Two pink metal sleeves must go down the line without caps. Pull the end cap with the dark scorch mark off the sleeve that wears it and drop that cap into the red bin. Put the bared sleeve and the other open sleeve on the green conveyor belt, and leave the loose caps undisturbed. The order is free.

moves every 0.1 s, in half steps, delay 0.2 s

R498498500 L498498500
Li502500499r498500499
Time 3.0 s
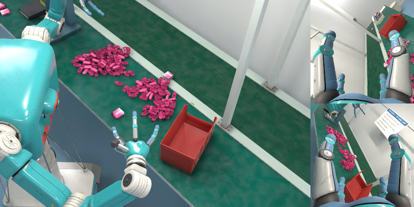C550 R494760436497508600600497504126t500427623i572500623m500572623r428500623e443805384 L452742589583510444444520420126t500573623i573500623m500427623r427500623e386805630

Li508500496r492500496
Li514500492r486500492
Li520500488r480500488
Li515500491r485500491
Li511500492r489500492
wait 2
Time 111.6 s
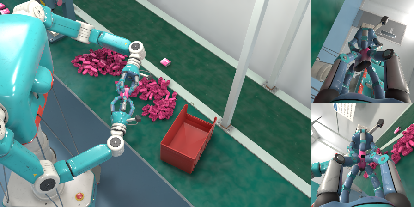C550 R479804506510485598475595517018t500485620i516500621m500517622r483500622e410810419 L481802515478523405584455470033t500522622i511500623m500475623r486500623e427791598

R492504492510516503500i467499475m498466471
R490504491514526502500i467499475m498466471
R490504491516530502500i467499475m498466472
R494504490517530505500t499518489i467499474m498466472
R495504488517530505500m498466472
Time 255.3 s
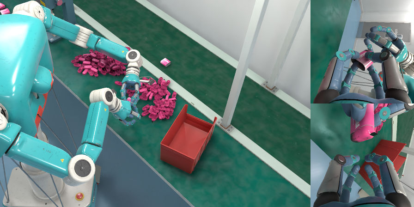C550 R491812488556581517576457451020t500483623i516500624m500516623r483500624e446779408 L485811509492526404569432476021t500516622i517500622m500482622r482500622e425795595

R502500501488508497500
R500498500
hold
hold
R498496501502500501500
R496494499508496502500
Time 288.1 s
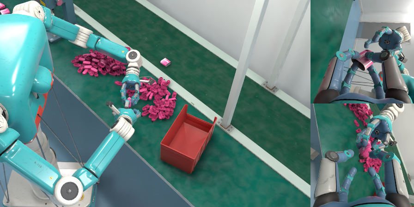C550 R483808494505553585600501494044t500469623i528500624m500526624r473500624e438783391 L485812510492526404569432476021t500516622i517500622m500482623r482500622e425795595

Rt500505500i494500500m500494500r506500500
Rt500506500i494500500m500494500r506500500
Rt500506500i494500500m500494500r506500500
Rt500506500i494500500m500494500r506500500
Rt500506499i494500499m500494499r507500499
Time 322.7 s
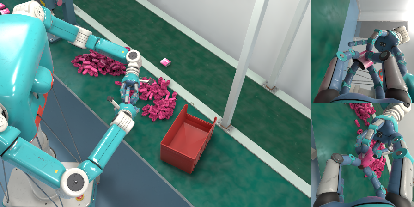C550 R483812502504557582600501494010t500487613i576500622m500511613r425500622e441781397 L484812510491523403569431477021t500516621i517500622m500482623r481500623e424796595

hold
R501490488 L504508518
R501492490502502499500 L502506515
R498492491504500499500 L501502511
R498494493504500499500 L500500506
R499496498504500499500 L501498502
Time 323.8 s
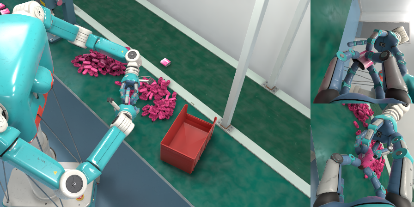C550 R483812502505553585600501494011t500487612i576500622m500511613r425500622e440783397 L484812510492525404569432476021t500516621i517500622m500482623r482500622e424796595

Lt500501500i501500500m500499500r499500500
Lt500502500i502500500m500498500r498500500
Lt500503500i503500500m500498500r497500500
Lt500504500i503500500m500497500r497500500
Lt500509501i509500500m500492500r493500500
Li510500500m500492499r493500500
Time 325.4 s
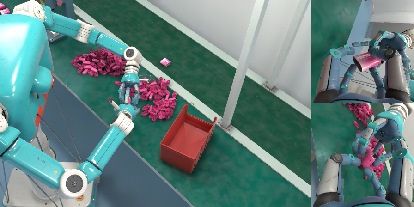C550 R483812502505553584600501494011t500487612i576500622m500511612r425500622e440783397 L484812509493544410568437464043t500528623i528500623m500471623r472500623e428791599

L499496498517500498500
hold
hold
hold
hold
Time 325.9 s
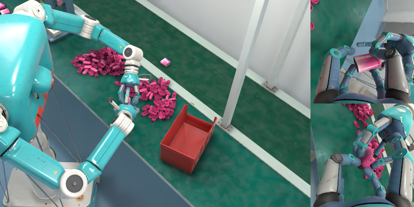C550 R483812502505553584600501494011t500487612i576500622m500511612r425500622e440783397 L484812509493557418567442454043t500528623i528500623m500471623r472500623e433785600

L498496499
L497494497t500496500i496500500m500504500r504500500
Li495500500m500505500r505500500
Lt500496500m500505500
Lt500496500i495500500m500505500r505500500
Lt500496500i495500500m500505500r505500500
Lt500496500i495500500m500505500r505500500
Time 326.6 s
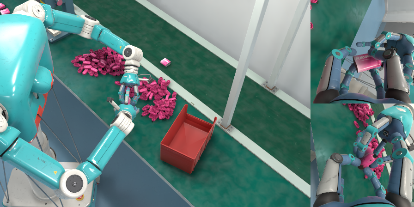C550 R483812502505553584600501494011t500487612i576500622m500511612r425500622e440783397 L484812508493557418567442454036t500524623i524500623m500475623r475500623e433785600

Lt500496500i495500500m500506500r501500500
Rt500519482m500474473 Lt500495500i499500500m500501500r499500500
Lt500495498i491500496m500509496r510500496
Lt500484491i475500486m500526485r527500485
Lt500476483i465500474m500537472r538500473
Li467500475m500535474r535500475
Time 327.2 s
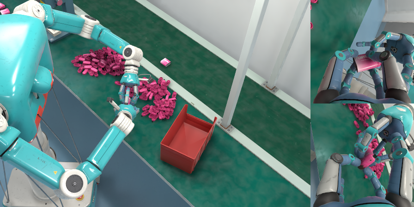C550 R483812502505553584600501494011t500487613i576500622m500511612r425500622e440783397 L484812508493557418567442454026t500519624i520500624m500479624r478500624e433785600

Lt500482489i473500482m500529481r529500482
Li473500483
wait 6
R497494495 L498498506
R498492491 L499502510
R498492491 Lt500480487i470500479m499532477r533500477
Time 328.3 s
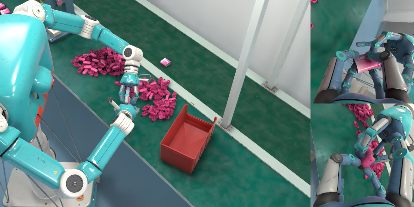C550 R483812502505553585600500494011t500487613i576500622m500511612r425500622e440783397 L484812508492557418567442454021t500517622i517500622m500482622r481500622e433785600

Lt500477485i467500475m499535473r536500473
Lt500475482i464500471m499538469r538500469
hold
R500492492 Lt500475483m499537470
R501490490 L502504515i465500472m499537470
R499490487 L502506517
R500490485
Rm500474471
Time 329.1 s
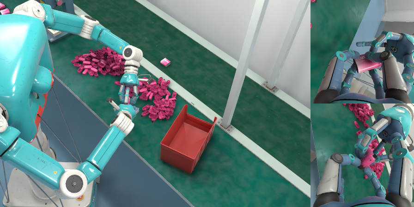C550 R483812502505553585600501494011t500487613i576500622m500511613r425500622e440783397 L484812508492556417567442454021t500516621i517500622m500482622r481500622e433785600

hold
hold
R500488485 L503506519
R500488484
L503508519
hold
Rt500521480m500471470
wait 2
R502486486496502499500
R502486486494502500500 L503508519
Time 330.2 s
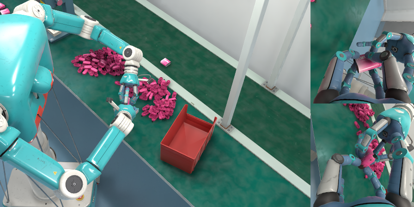C550 R482812501505553584600501494010t500488614i576500622m500511614r425500622e440783396 L484812508492556417567441454021t500516621i517500622m500482622r481500622e433785600

R502486486492500500500
R502486486492500500500 L503510519i464500471r538500470
R502486486494502500500
hold
hold
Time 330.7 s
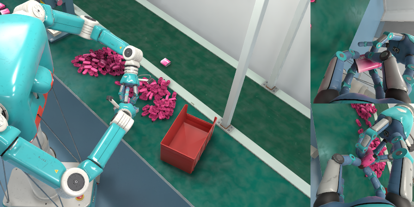C550 R482811501504558582600500494010t500488614i576500622m500511614r425500622e442781397 L484812508492555417567441454021t500516621i517500622m500482622r481500622e433785600

R502486486496500501500
R502484486492500500500 L501510519
R502484486490500499500
R502484486489500501500
R502484486
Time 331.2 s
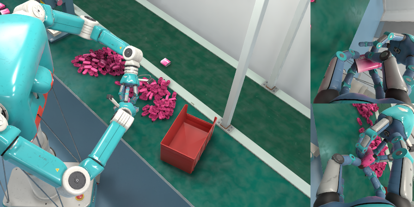C550 R482811501504561579600501494010t500488614i576500622m500511614r425500622e443779397 L484812508492555417567441455021t500516621i516500622m500482622r481500622e433786600

R502486486496502499500
hold
hold
R502484486494500500500 L503512519
R502484486489500501500
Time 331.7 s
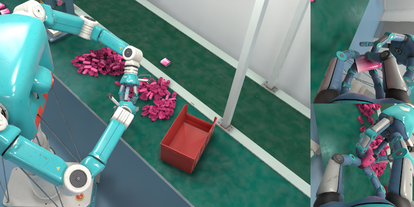C550 R482811501504563577600501494010t500488614i576500622m500511614r425500622e444778398 L484812508492554417567441455021t500516621i516500622m500482623r481500622e432786600

R501484488487502501500
R501484488487502501500
hold
hold
hold
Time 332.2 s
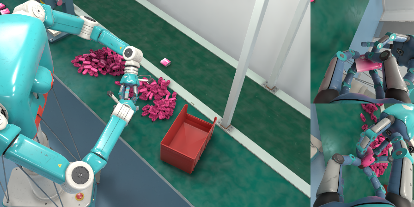C550 R482811501504568573600501494010t500488614i576500622m500511614r425500622e446775399 L484812508492554416567441455021t500516621i516500622m500482623r481500622e432786600

R504486485 L499512520
R506486485 L497512520
L497510520
L497510520
R502486484 L501510519
R498486485 L505512518
hold
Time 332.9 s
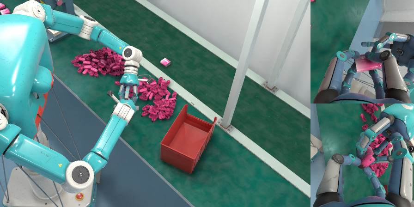C550 R482811502503568573600501494010t500487614i576500622m500511614r425500622e446775399 L484812508492554416567441456021t500516621i517500622m500482623r481500622e432786600

hold
R504484486 L501510521
R508484488 L496510522
R508486486
hold
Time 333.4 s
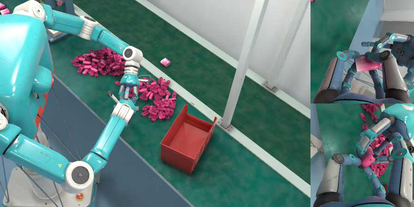C550 R482811501504569573600501494010t500488614i576500622m500511614r425500622e446775399 L484813508492554416567441455021t500516621i516500622m500482623r481500622e432786600

R505486483 L499512518
L501512519
R504486485 L501510519
hold
hold
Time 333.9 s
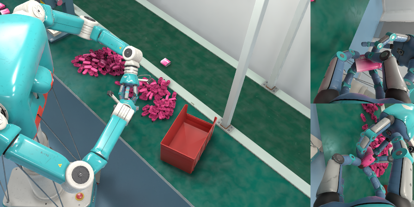C550 R482811502503569573600501494010t500488614i576500622m500511614r425500622e446775399 L484813508492554416567441455021t500516621i516500622m500482623r481500622e432786600

R502484484 L501512519
hold
L501512521
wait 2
R502460463489500501500 L503536542
R499442444483500502500 L504556561
R502448453486502498500t500521480m500466461e512452464 L500546554i471500475m500530475
Rt500513491m500475472 Lt500478485i481500485m500520485r535500474
Lt500483490i488500492m500513492r528500482
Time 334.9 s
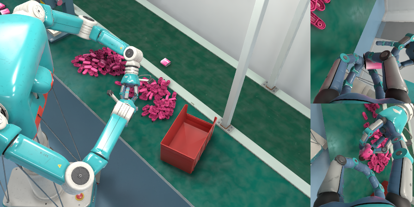C550 R483805495503573569600501494000t500496606i576500622m500505611r425500622e447770395 L485819515492556418567442454007t500516621i504500615m500495616r482500622e430787602

R499496502 Lt500490495i496500498m500506498r520500489
Rt500514488 Lt500491496i497500498m500505498r519500490
Rt500514487m500476473 Li496500497
L500496500t500490495m500506496
R498496501
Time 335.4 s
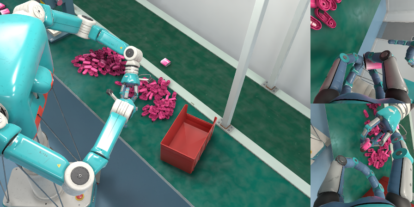C550 R482803494503575567600501494000t500496608i576500622m500503610r425500622e448768394 L484821517493557418567442454009t500516621i506500617m500494618r481500623e429787602

hold
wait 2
Rt500511489i502500499m500479477r498500499
Rt500499497i509500495m500494490r491500495
Rt500485502i518500489m500514499r486500492
Rt500482503i515500491m500522501r484500490
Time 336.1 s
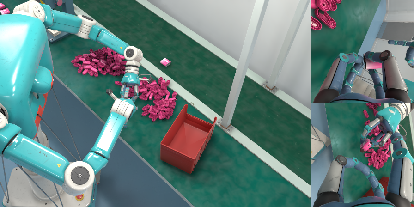C550 R482803494503575567600501494000t500496608i576500621m500503610r424500621e448768394 L485821517493557418567442454010t500517622i506500617m500494618r481500623e429787602

Rt500482504i511500493r486500490
Rt500490502i506500495
hold
Ri502500498
Ri503500497
